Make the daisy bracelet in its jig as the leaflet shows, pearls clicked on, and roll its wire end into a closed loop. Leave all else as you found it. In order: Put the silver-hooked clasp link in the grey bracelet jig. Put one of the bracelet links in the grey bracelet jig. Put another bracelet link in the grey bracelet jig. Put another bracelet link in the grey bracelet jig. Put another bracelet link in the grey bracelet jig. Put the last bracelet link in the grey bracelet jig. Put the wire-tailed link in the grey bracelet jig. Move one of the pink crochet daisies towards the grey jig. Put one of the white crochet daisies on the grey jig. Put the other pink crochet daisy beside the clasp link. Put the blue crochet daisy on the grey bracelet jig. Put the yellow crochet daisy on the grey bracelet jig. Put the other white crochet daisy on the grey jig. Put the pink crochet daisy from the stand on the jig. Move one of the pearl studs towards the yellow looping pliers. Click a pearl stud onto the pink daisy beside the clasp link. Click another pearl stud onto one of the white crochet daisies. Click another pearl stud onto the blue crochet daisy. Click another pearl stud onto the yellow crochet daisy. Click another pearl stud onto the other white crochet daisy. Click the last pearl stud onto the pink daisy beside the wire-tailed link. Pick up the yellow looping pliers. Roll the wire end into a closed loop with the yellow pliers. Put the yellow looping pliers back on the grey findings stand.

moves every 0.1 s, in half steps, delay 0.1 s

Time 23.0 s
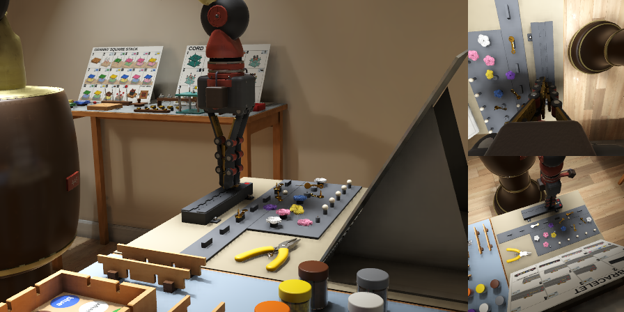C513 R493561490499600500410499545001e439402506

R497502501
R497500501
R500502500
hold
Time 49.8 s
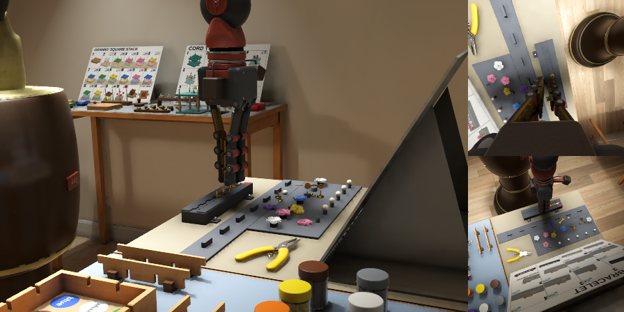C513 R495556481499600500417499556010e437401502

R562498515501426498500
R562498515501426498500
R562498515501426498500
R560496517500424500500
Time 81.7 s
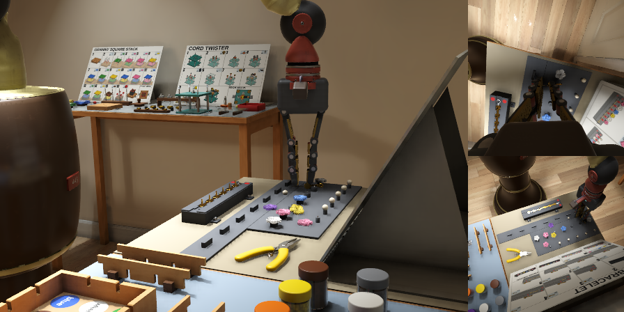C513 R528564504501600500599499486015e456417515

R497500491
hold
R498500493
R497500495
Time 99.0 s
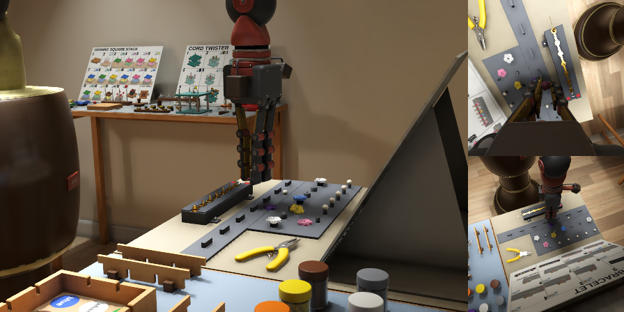C513 R504556480499600500426500568018e440404503

R465506556502486501500
R478504535502490501500
R489504515
R494504505
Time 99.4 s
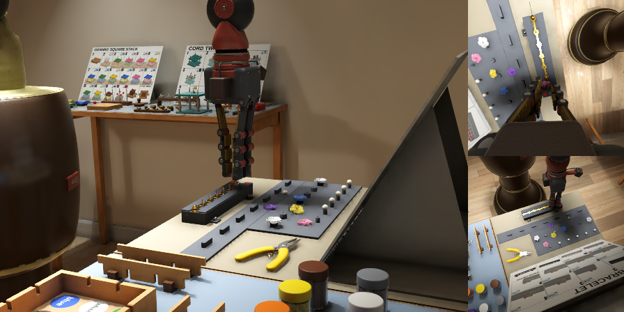C513 R495557495499600500418500557018e437401509

R496502499500500500500
hold
R497498501
R497498501
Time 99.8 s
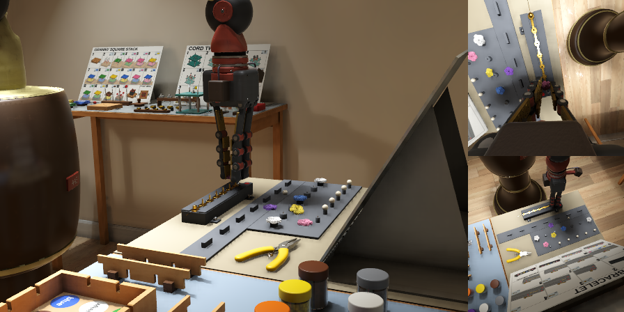C513 R495558495499600500417499556018e437402510

hold
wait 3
R499496497
hold
hold
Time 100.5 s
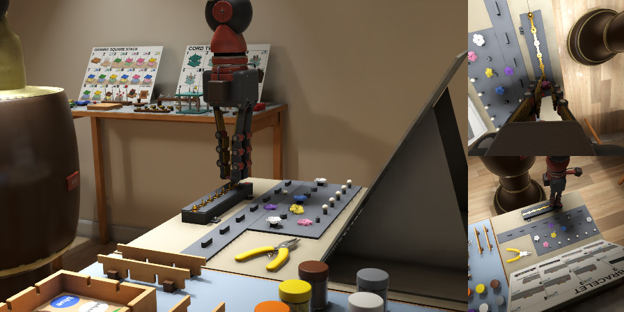C513 R495559495499600500417499556018e437402510

hold
R499498502
R500498506
R501498509
R503500509
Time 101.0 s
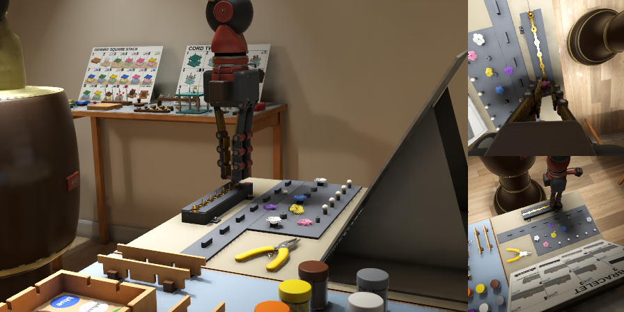C513 R495559496499600500417499556018e438402510

R501500509
R500500506
hold
R498500499
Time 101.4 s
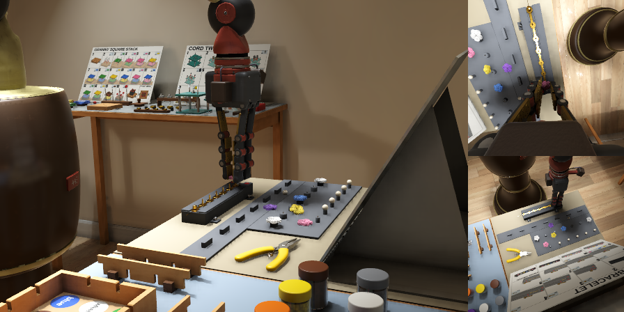C513 R496559498499600500417499556018e438402511

R498504499
R498508499
R498510499
R498508499
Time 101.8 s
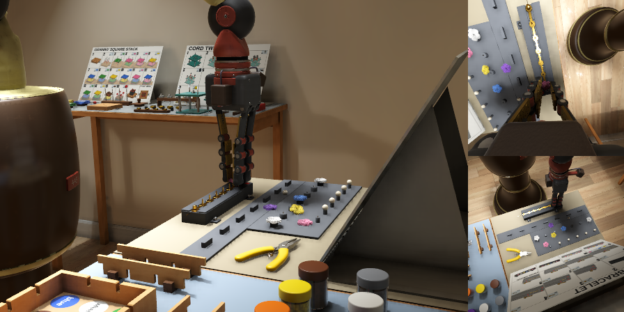C513 R496561498499600500417499556018e439403511

R498504499
R498500499
hold
hold
R498498499500500500514
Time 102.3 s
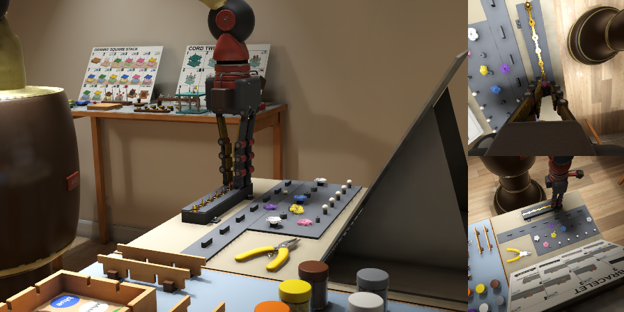C513 R496562498499600500417499556018e440404510

R498498499500500500510
hold
hold
hold
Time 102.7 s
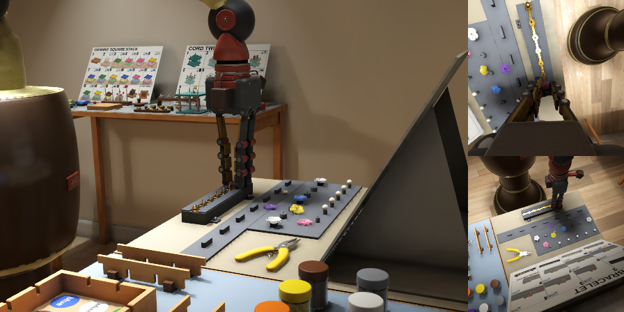C513 R496562498499600500417499556026e440404510

hold
R498494499
R498482499
R502472494500500500503
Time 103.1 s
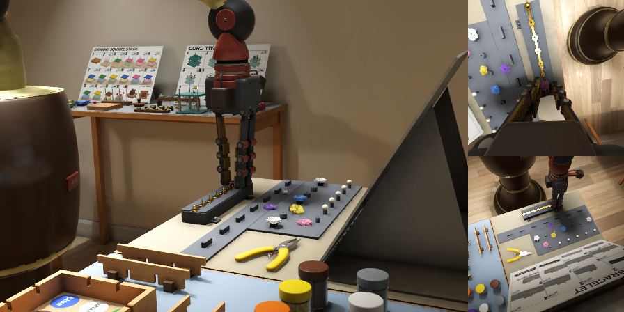C513 R496562498499600500417499556028e440404510

R506472481500502500500
R511480459500506500500
R520484431500510500500
R528488410500512500500
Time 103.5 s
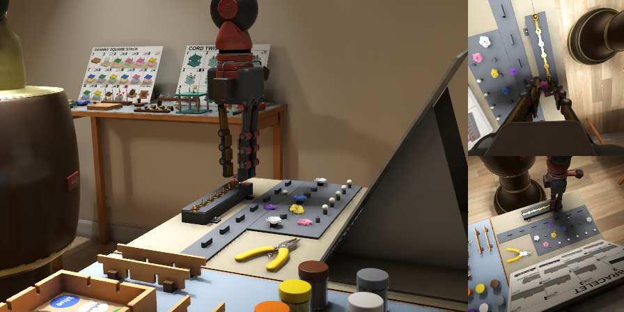C513 R498557492499600500419499558029e438402509

R531492403500512500500
R533496403500512500500
R533498403498514499500
R530500407498514499500
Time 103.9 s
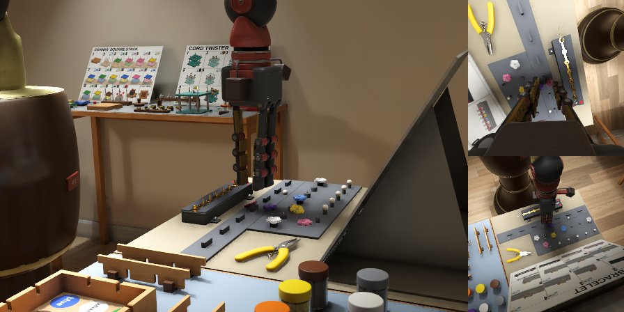C513 R504556472499600501424498565031e440406499

R528504412498512499500
R525506428498510499500
R518504451498506499500
R510502474
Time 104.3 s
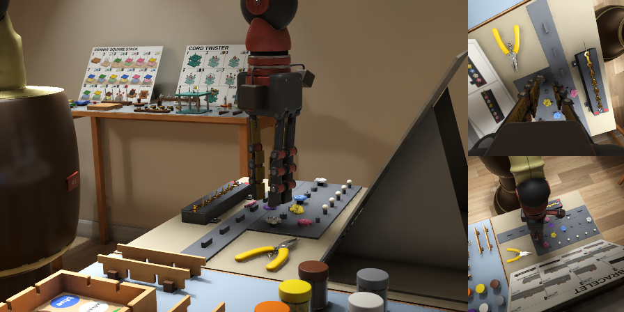C513 R510558455498600501430498572031e443413489

R503504490
R498508499
R497508501
hold
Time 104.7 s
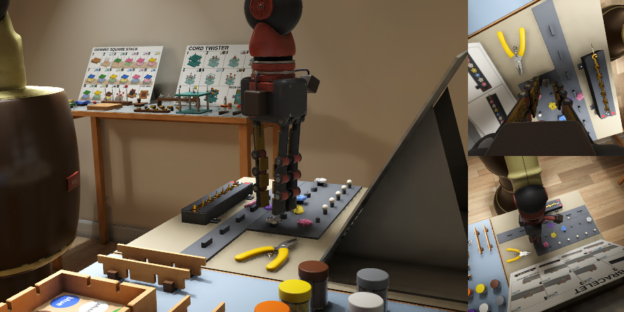C513 R511560452499600501430499572031e445415487

hold
hold
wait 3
R499498504
hold
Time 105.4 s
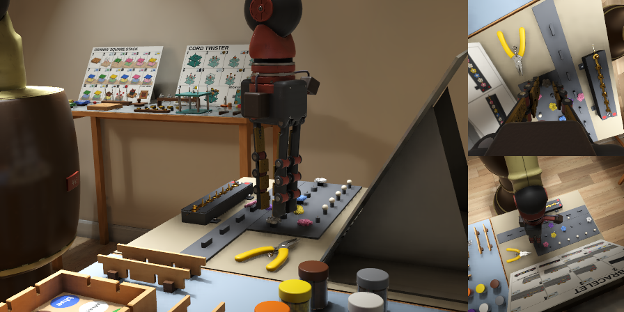C513 R511560452499600500430499572031e445416487

R499496504
hold
hold
R497504501500502500500
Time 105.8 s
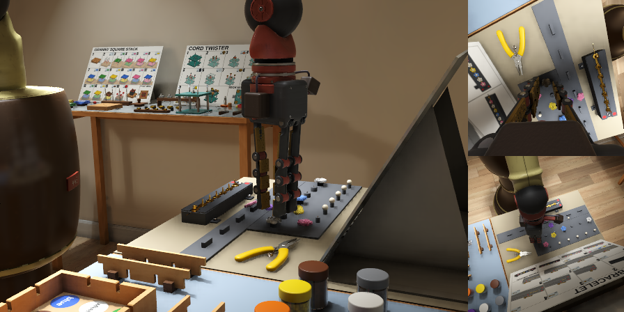C513 R511560452499600500430499572031e445416487

R496512501
R496516501
R497514501
R499510502
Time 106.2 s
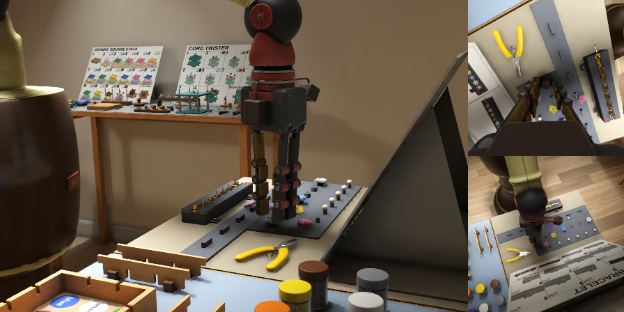C513 R511563452499600501431499572031e446417486

R499506504
hold
R497498503
R497496501500500500469
hold
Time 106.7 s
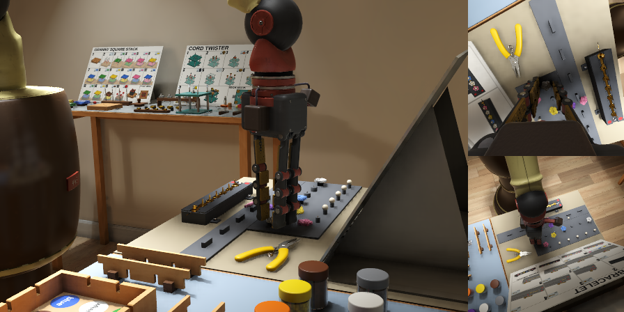C513 R511565452499600500431499572031e446418486

hold
hold
hold
hold
hold
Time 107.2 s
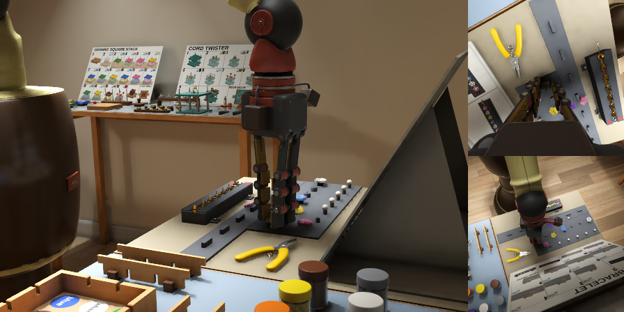C513 R511565452499600501431499572023e446418486

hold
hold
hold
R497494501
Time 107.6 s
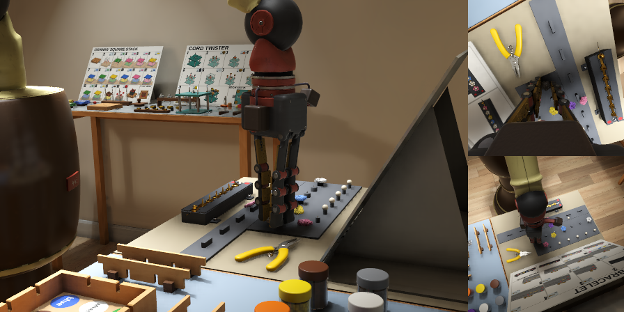C513 R511565452499600501431499572021e446418486

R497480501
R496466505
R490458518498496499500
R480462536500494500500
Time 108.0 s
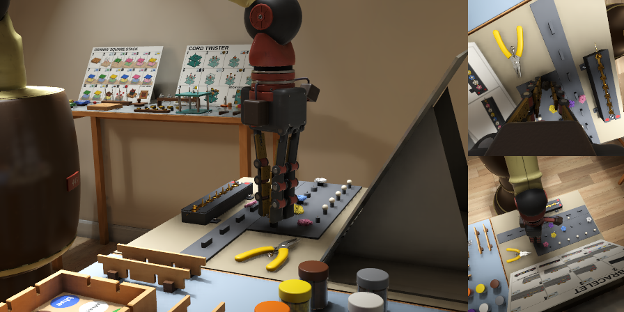C513 R511562452499600501431499572022e445416486

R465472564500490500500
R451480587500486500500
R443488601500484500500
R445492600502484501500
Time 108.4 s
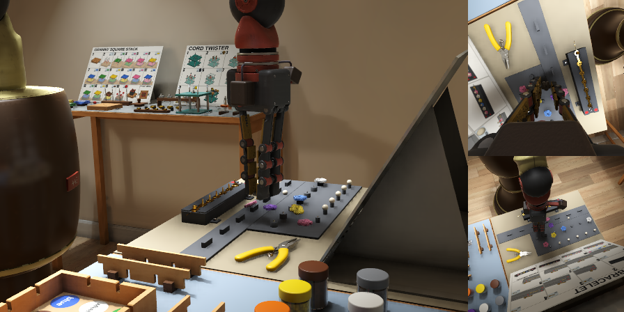C513 R505556464499600500426500567022e440408494

R450500593501484503500
R456506585501486503500
R467506563502490501500
R478504541502494501500
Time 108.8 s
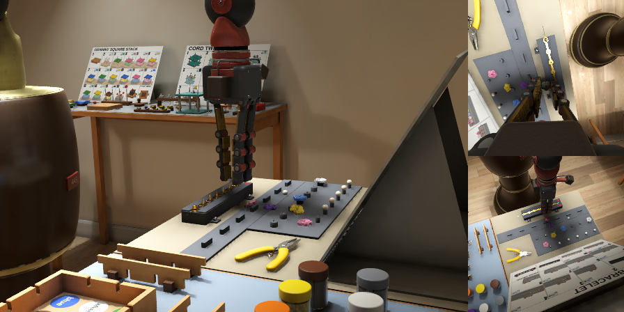C513 R495556484499600499419500559021e436402504

R490502518
R494506506502498501500
hold
R498502499
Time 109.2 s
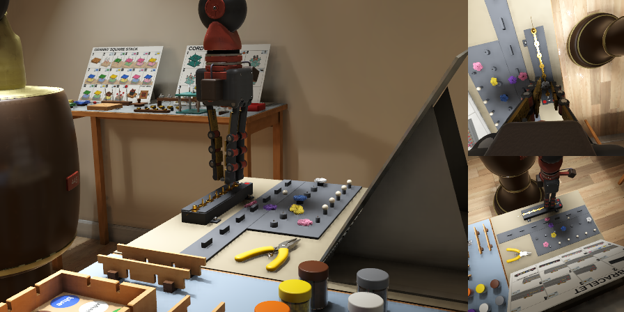C513 R492558490499600500417499556021e436401507

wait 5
R498498499
hold
hold
hold
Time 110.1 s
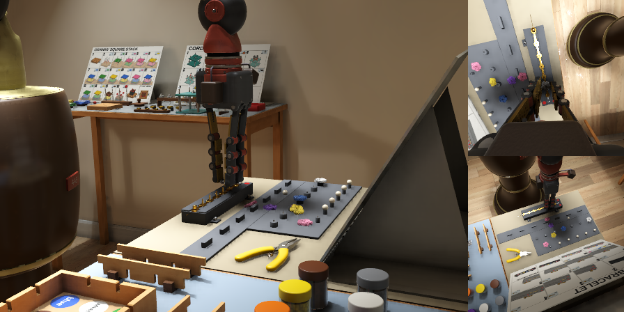C513 R492559490499600500417499556021e436402506

hold
R501498504
R503498509
R503500509
R503500505
hold
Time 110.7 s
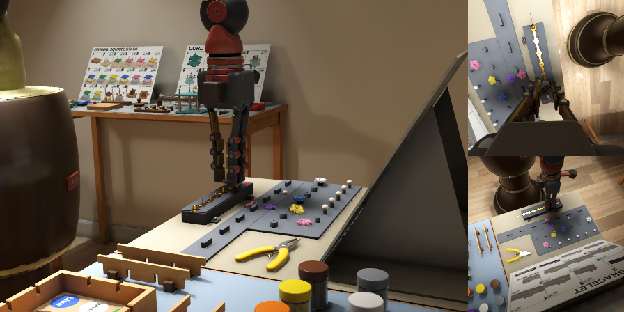C513 R493559491499600500417499556021e437402507

R498500499
R496504499
R496508499
R498508499
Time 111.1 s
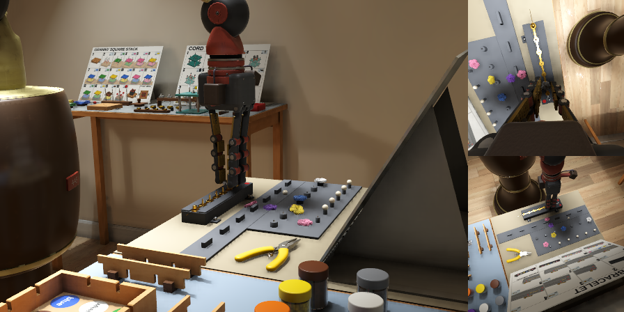C513 R493560491499600500417499556021e437402507

R497508501
R497508501
hold
hold
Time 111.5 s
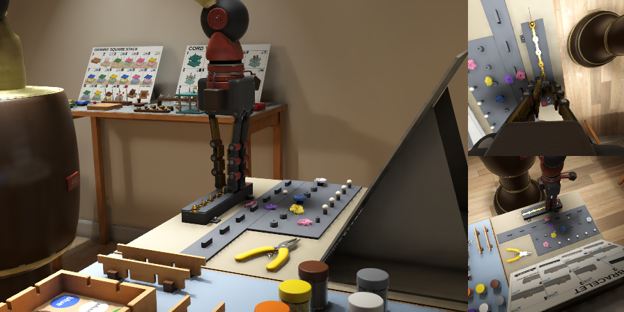C513 R493562491499600500417499556021e438404507

R498496499
hold
hold
hold
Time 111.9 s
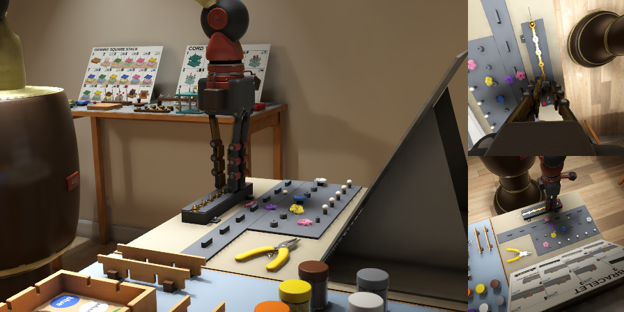C513 R493562491499600500417499556021e438404507

R497498501500500500515
R497498501500500500507
hold
hold
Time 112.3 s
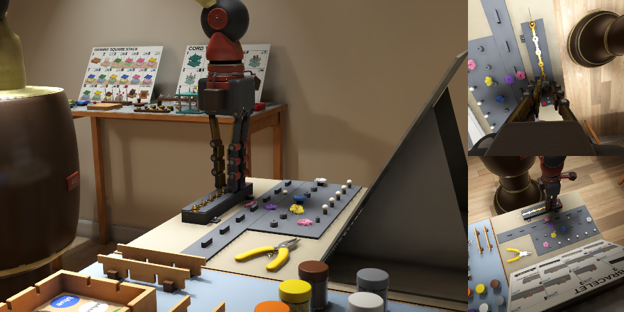C513 R493562491499600500417499556021e438404507

R498496499
hold
R498492499
R499482502
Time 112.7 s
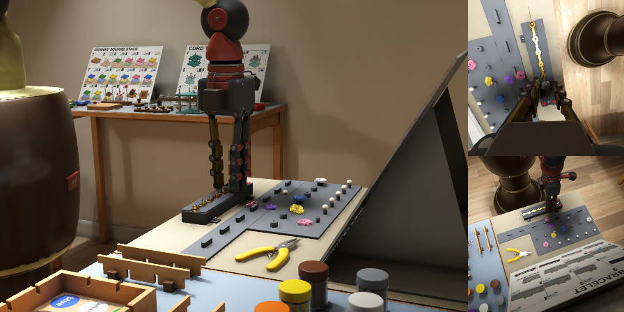C513 R493562491499600500417499556029e438404507

R503474497500502500503
R512474487500506500500
R527480469500514500500
R549484446500524500500
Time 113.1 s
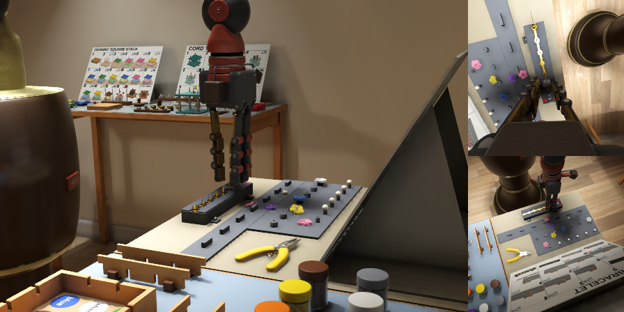C513 R494558490499600500418499558029e437402507

R562488429500530500500
R566492422500532500500
R565496422499532497500
R564496424499532497500
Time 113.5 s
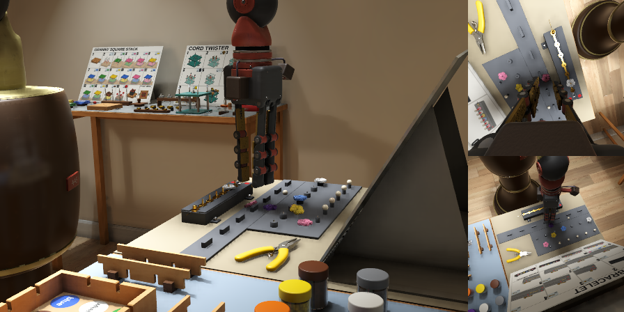C513 R506556477498600501431498572032e441406500

R560500429498530499500
R557512432498528499500
R548520442498524499500
R534516458499518497500
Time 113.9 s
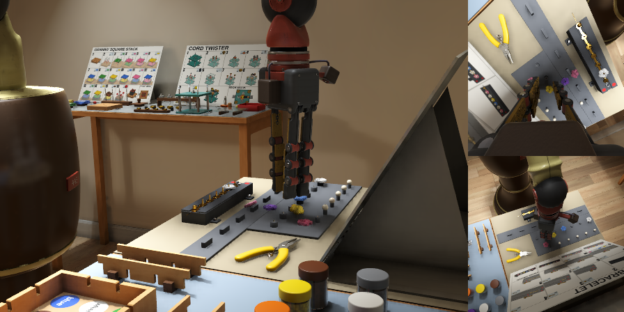C513 R517556463498600501446498584032e448416492

R520506477499512497500
R506506494
R499508502
R499506504
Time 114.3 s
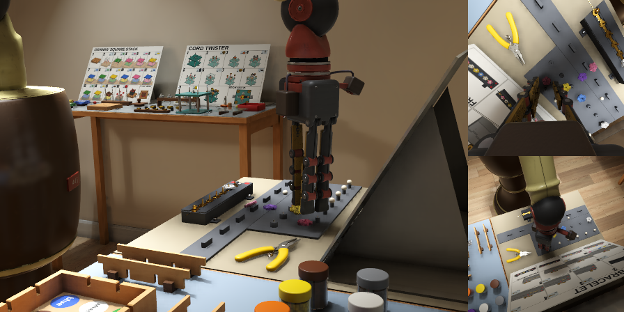C513 R524560454499600501457498590032e451421488

R499502502
hold
hold
hold
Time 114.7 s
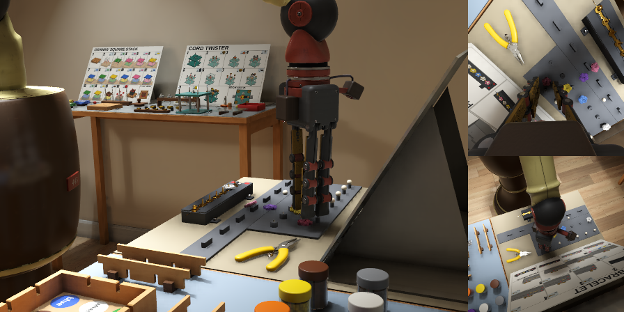C513 R524562454499600501457499590032e452422488

hold
hold
R497496503
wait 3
R497504503
R496514505
R496518505
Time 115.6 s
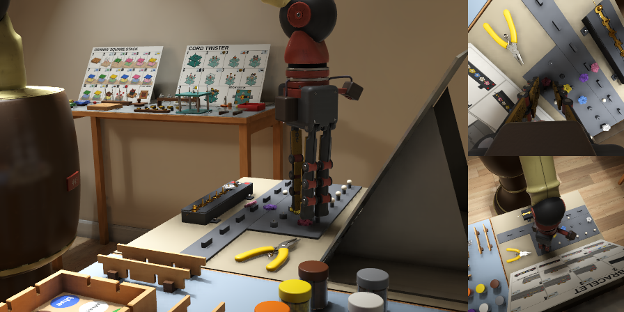C513 R524563455499600501457499590032e452422488

R499516504
R499510502
R497504501498500499468
R497498501
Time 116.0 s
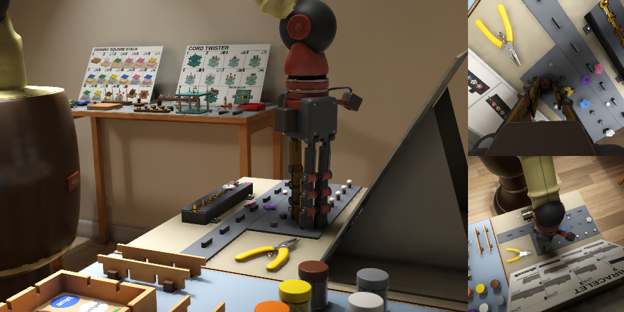C513 R524566455499600501457499590031e453425488

R497498503500500500500
hold
hold
hold
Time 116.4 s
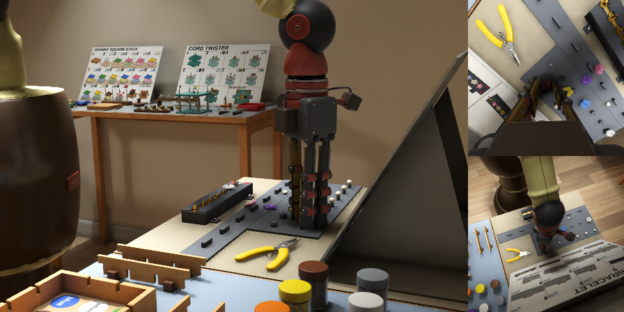C513 R524566455499600500457499590028e453425488

hold
hold
hold
hold
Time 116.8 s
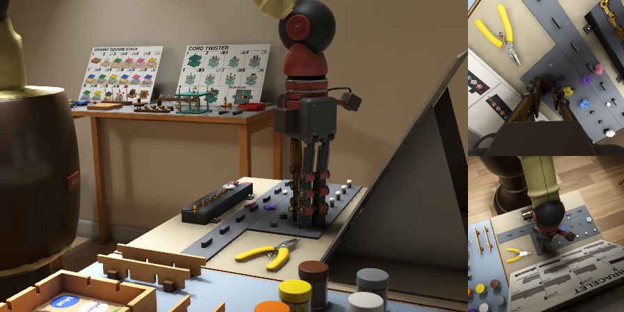C513 R524566455499600500457499590022e453425488

R499494502
R499482502
R499468504500498500500
R489458515500492500500
